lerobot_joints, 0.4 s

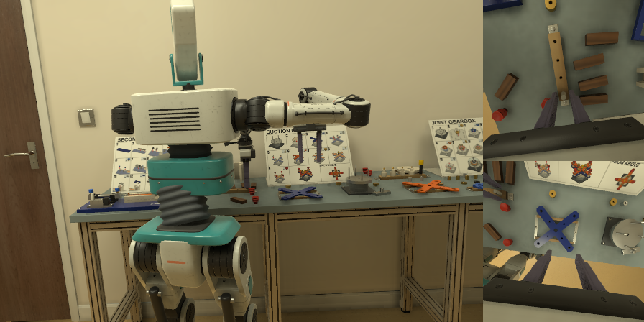R joints 73 80 -61 117 -87 102 -156, 369 -384 169, 0 0 -100, 23 -97 0, 60. L joints 79 -6 -90 65 -100 86 -5, 462 -91 38, 0 0 -100, 97 23 0, 30. Torso joints 373. Base. Camera -1052 -458 434, 95 24 -18, 24 -97 -5
{"right_j1.pos": 72.8, "right_j2.pos": 79.7, "right_j3.pos": -61.4, "right_j4.pos": 116.9, "right_j5.pos": -87.4, "right_j6.pos": 101.8, "right_j7.pos": -156.3, "right_grip.pos": 47, "left_j1.pos": 79.1, "left_j2.pos": -6.4, "left_j3.pos": -90.3, "left_j4.pos": 65.0, "left_j5.pos": -100.1, "left_j6.pos": 86.4, "left_j7.pos": -5.2, "left_grip.pos": 23, "t1.pos": 373.5, "forward.pos": 0.0, "left.pos": 0.0, "turn_left.pos": 0.0}

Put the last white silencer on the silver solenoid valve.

{"right_j1.pos": 72.8, "right_j2.pos": 79.7, "right_j3.pos": -61.4, "right_j4.pos": 116.9, "right_j5.pos": -87.4, "right_j6.pos": 101.8, "right_j7.pos": -156.3, "right_grip.pos": 47, "left_j1.pos": 78.9, "left_j2.pos": -6.5, "left_j3.pos": -90.4, "left_j4.pos": 64.7, "left_j5.pos": -100.1, "left_j6.pos": 86.3, "left_j7.pos": -5.2, "left_grip.pos": 23, "t1.pos": 373.5, "forward.pos": 0.0, "left.pos": 0.1, "turn_left.pos": 0.0}
